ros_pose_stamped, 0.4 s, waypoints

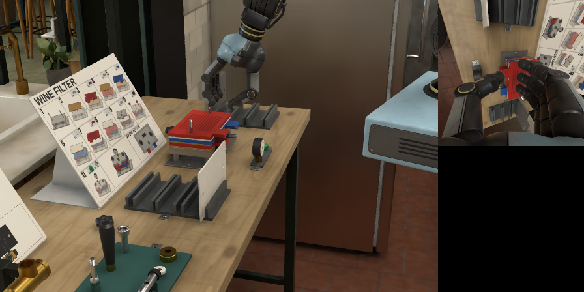R 626 34 203, 36 11 -93, 88 29 38, 24, tips 0 -25 175, 30 22 178, 0 22 178, -30 22 178. Camera -209 1205 684, 54 -74 -39, -81 -58 -2
pose: {position: {x: 0.6259, y: 0.0340, z: 0.2030}, orientation: {x: 0.576, y: 0.795, z: 0.154, w: 0.117}}
gripper: {position: 0.0240}
thumb: {thumb_x: 0.0000, thumb_y: -0.0250, thumb_z: 0.1753}
index: {index_x: 0.0303, index_y: 0.0222, index_z: 0.1782}
middle: {middle_x: 0.0000, middle_y: 0.0223, middle_z: 0.1777}
ring: {ring_x: -0.0303, ring_y: 0.0218, ring_z: 0.1780}

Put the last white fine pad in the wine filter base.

pose: {position: {x: 0.5534, y: 0.1790, z: 0.1990}, orientation: {x: 0.586, y: 0.808, z: 0.043, w: 0.037}}
gripper: {position: 0.0241}
thumb: {thumb_x: 0.0000, thumb_y: -0.0254, thumb_z: 0.1753}
middle: {middle_x: 0.0000, middle_y: 0.0220, middle_z: 0.1777}
ring: {ring_x: -0.0303, ring_y: 0.0220, ring_z: 0.1781}
